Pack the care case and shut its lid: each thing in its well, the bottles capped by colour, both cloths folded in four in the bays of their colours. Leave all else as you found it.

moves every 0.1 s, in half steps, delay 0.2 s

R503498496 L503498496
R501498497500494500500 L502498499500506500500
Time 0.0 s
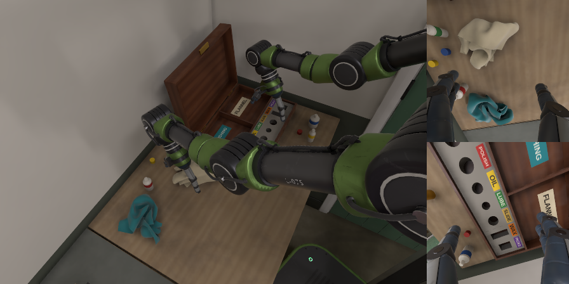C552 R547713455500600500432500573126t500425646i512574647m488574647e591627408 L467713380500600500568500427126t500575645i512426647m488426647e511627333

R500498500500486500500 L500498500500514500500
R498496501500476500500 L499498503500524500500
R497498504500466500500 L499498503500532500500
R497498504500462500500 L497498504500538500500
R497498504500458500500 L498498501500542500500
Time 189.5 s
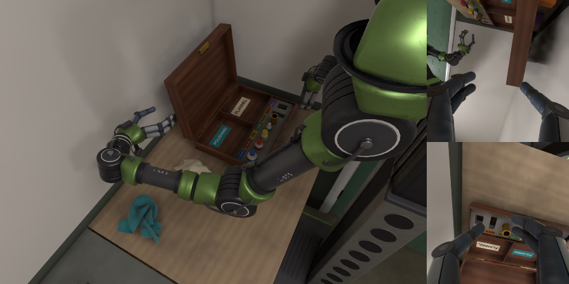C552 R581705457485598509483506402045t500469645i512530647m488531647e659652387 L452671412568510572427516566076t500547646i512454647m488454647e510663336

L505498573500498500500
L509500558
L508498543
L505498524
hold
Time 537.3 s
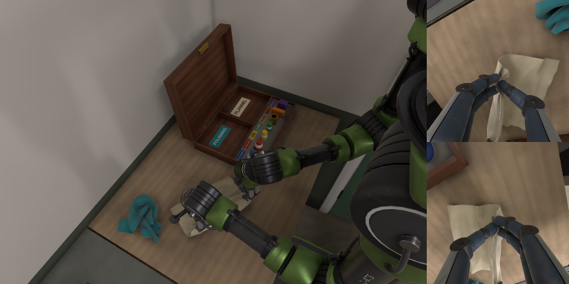C552 R520722366502600497562496422000t500491646i512503647m488504648e612660381 L482722341505599491444510582000t500508646i512495648m488495647e557660279

R526508471 L529508468501498502500
R526506471 L528508466501496502500
R524508472 L528508466503496501500
R524508472 L528506466
R524510472 L529510468
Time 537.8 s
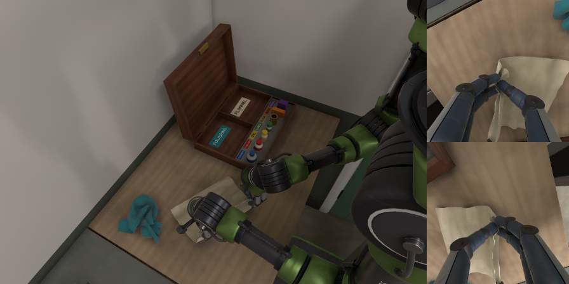C552 R525724361502600497562496422000t500491646i512503647m488504648e614660382 L487724334505600493442508581000t500508646i512495648m488495647e565659274

R526512471 L528512466501500502500
R526514471 L526514467
R526514471 L528514466
R524514472 L526514467
R524514472 L526514467
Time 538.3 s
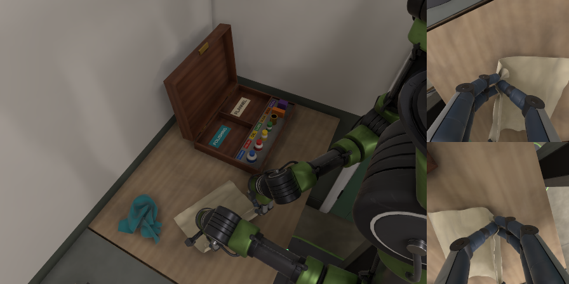C552 R530726355502600497562497422000t500491646i512503647m488504648e615660383 L492726328504600494441507580000t500508646i512495648m488495647e573657270

R524514472 L527514469
R524512472 L527514469
R523512470 L525512470
R525512470 L525512470
R524512472 L524510472
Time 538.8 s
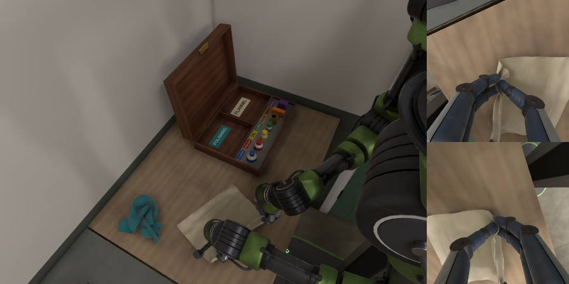C552 R535729349502600497562497422000t500491646i512503647m488504648e615660385 L498729321504600495441507580000t500508646i512495648m488495647e580654268

R521510476 L522510473
R518508482 L519508479
R512504487 L514506484
R507502492
hold
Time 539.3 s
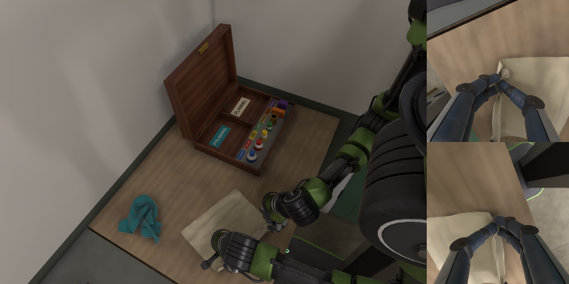C552 R540732343502600497562497422000t500491646i512503647m488504648e614660385 L503732314504600495441507580000t500508646i512495648m488495647e586652267

hold
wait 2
R499496503 L499496503
R495492507 L495492507
R491486513 L491486513
R487482518 L487482518
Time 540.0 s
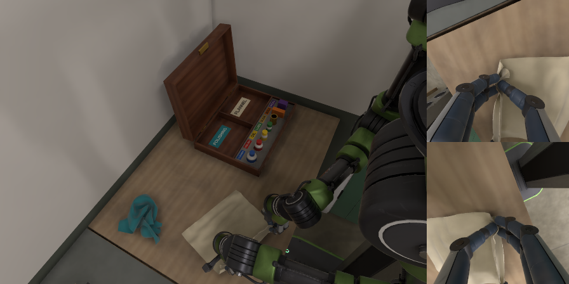C552 R541732342502600497562496422000t500491646i512503647m488504648e614660385 L504732313504600494441507580000t500508646i512495648m488495647e587652267

R484478521 L483476524
R481474525 L480474528
R478472527 L480472528
R479472529 L479474526
R479472529 L479474526
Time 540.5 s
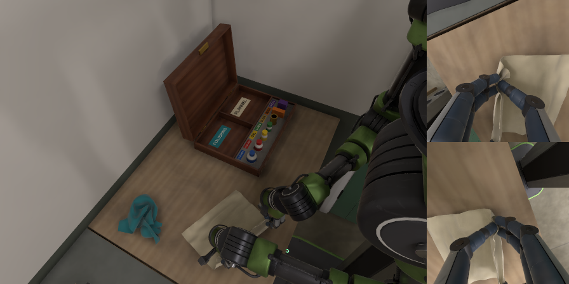C552 R537728346502600497562496422000t500491646i512503647m488504648e615660385 L501728317504600494441507580000t500508646i512495648m488495647e583653267

R479474529 L479476529
R479476529 L477474530
R479478529 L479476529
R480478528 L479476526
R481478525 L481478525
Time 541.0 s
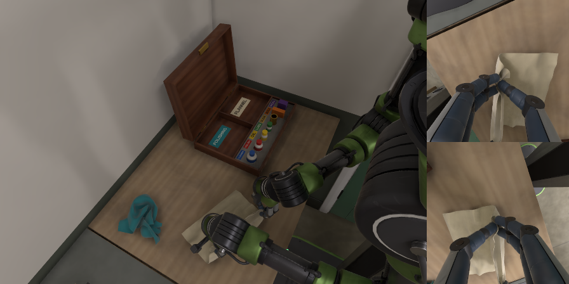C552 R533723351502600497562496422000t500491646i512503647m488504648e616660384 L496723323504600494441507580000t500508646i512495648m488495647e577655268

R485484519 L486482521
R491488513 L491488513
R495494507 L496494506
hold
hold
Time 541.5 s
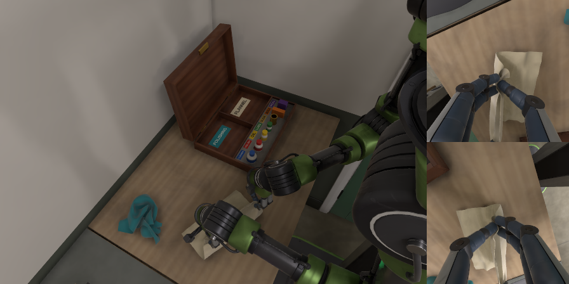C552 R529719357502600497562496422000t500491646i512503647m488504648e615660383 L492719328504600494441507580000t500508646i512495648m488495647e572657270

hold
hold
R499500503 L497500504
R496502506497500499500 L495502507497502499500
R491504513496500496500 L490504512496502497500
R484506517493500495500 L486506516494504496500
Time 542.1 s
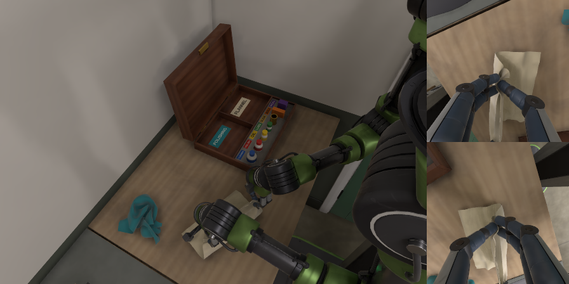C552 R528718358502600497562496422000t500491646i512503647m488504648e615660383 L491719329504600494441507580000t500508646i512495648m488495647e572657270

R479506521492500493500 L483508520493504495500
R476508523489500492500 L479508521493506495500
R477510525489500492500 L479510521492506493500
R477512525489500492500 L479510524490506494500
R480516523491500491500 L480512523490502494500
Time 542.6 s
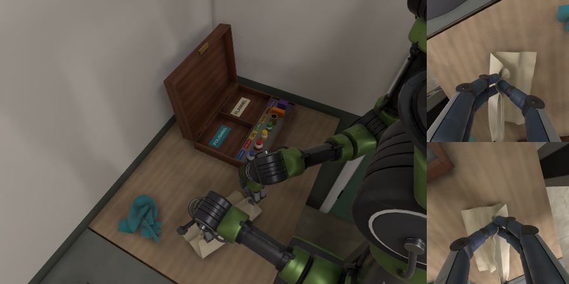C552 R524720362507599491562488422000t500491646i512503647m488504648e613660381 L488720332507599489444513582000t500508646i512495648m488495647e565659274

R479516521492500493500 L480516523490500494500
R482518522490500494500 L481518521490500494500
R480518523490500494500 L481518521490500494500
R480520523490500494500 L481520521490500494500
R479520521491500491500 L481520521490500494500
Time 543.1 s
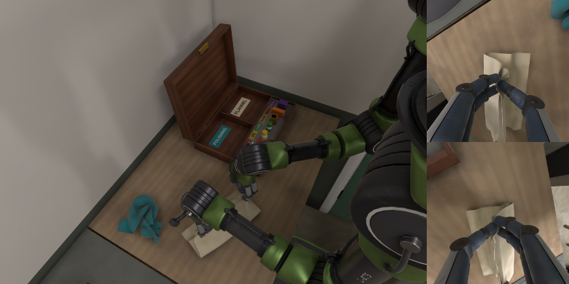C552 R519724367513598483561478424000t500491646i512503647m488504648e607660379 L483724337512598482446522581000t500508646i512495648m488495647e555660281

R481522521489500492500 L483522520490500494500
R483524520490500494500 L485524519490500494500
R486526521490500494500 L485526519490500494500
R487526518492500493500 L484526517490500494500
R487526518491500491500 L484526517489500492500
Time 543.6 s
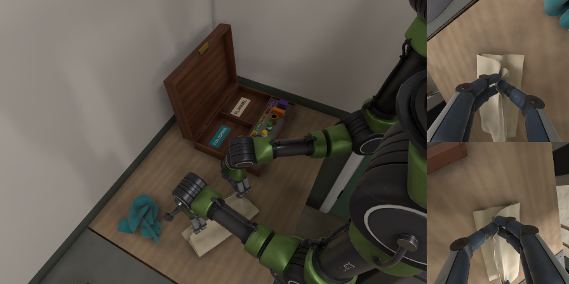C552 R515729371519595475559469426000t500491646i512503648m488504648e601660378 L479729342517595474447531579000t500508646i512495648m488495647e546660288

R487526518492502493500 L486526516489500492500
R487526515490500494500 L488524513490500494500
R491524513490500494500 L490522512491500496500
R494518510493500495500 L493516508494500496500
R496512506496500496500 L496510506494500496500
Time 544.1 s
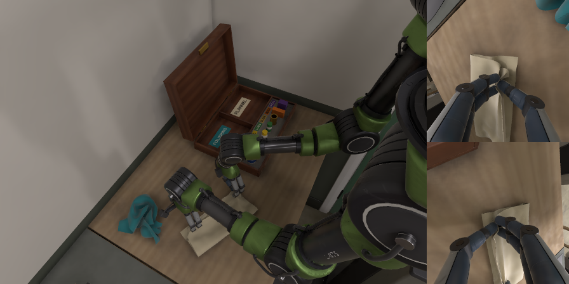C552 R512734375524592469557461428000t500491646i512503648m488504648e593659379 L476734345522592467449539577000t500508646i512495648m488495647e537658295

L501506502
R500502500
L502500499
hold
hold
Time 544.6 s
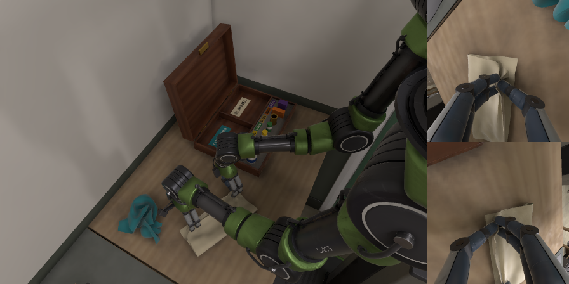C552 R511737376527590466556456429000t500491646i512503648m488504648e589659380 L475737346524590463450544575000t500508646i512495648m488495647e534657299

R500498500t500508497i500494497m500493497 L500498500t500493496i500507496m500506497
R500496500t500500498i500503498m500502498 L501496502t500501498i500499498m500498499
R501494502t500491499i500513499m500512498 L501496502t500510499i500489498m500488499
R501494502t500488500i500516500m500515499 L501494502t500512500i500486499m500485500
R501496502t500489501i500514500m500514500 Lt500511501i500487500m500487500
Ri500507500m500508500 Lm500493500
Rt500498500m500503500 Lt500502500i500497500
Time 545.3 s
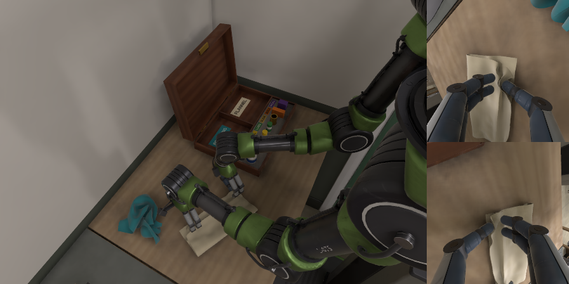C552 R510736376527590466556457429016t500482645i512516647m488515646e589659380 L474737346524590463450544575016t500518645i512485646m488484647e533657299

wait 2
R499492503 L499494503
R495486507 L496488506
R492478511 L492480511
R494476510501500502500 L490476512503500501500
R498472505505500506500 L493470508506500504500
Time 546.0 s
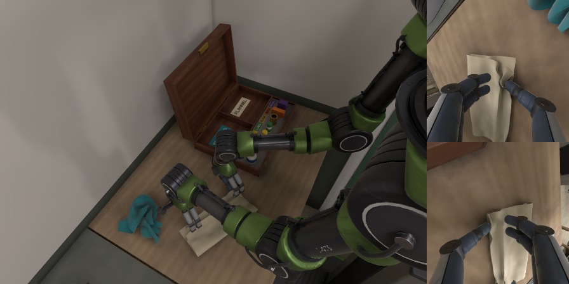C552 R510735377527590466556457429024t500479645i512520646m488520646e589658380 L474736347524590463450544575024t500521645i512480646m488480646e533657299

R506468499511500508500 L499468503511500508500
R512466492515500513500 L504466496514502511500
R516464487516500514500 L508466489517502512500
R520466486518500513500 L509464487520502513500
R518466487518500513500 L509464487520500513500
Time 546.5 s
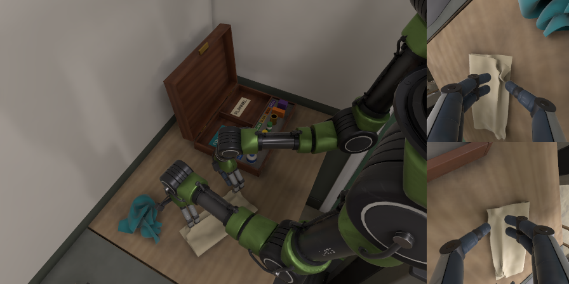C552 R510729378522593472558464427024t500479645i512520646m488520646e592659379 L473729348520593469449536578024t500521645i512480646m488480646e535658297

R515468486518500513500 L507466487520500513500
R517468485516500514500 L508466489520500513500
R517466485516500514500 L508466489520502513500
R518466487518500513500 L510466488517502512500
R518468487517500512500 L510468488517502512500
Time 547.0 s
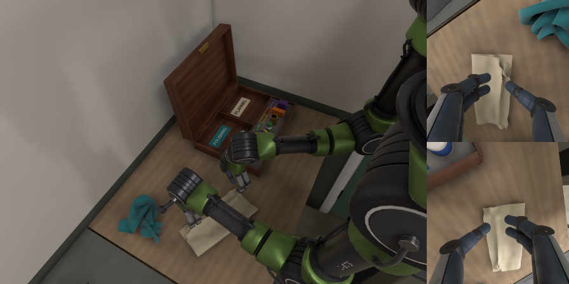C552 R513722375513598484561479423024t500479645i512520646m488520646e602660378 L474723346511598482447521582024t500521645i512480646m488480646e545660289

R516472487514500511500 L508472489514500511500
R513478489511500508500 L506478490513500507500
R508484494508500507500 L505484493509500504500
L503490496
R504496498
